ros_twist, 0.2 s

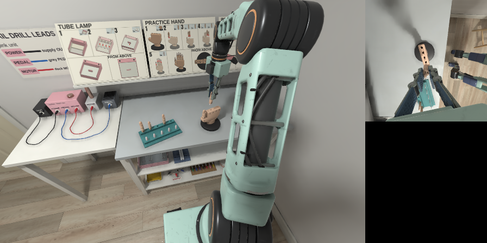R 561 -135 244, 0 0 -100, -94 -33 0, 17. Camera -1 121 662, 68 -12 -72, -18 -98 0

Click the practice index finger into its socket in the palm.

twist: {linear: {x: 0.000, y: 0.005, z: -0.041}, angular: {x: 0.00, y: 0.00, z: 0.00}}
gripper: {position: 0.000}
